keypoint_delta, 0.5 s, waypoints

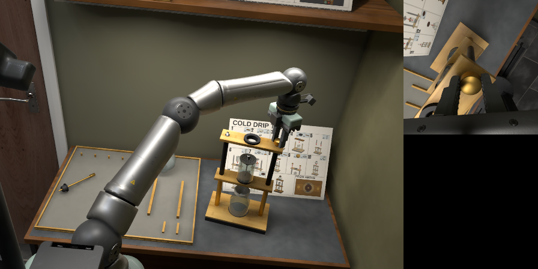R 317 750 1028, 0 100 0, 47 0 -88, 27. Base. Camera 1910, 5 59 81, 100 -8 0

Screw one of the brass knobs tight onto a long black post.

R500500500509500497491500504 B500500500
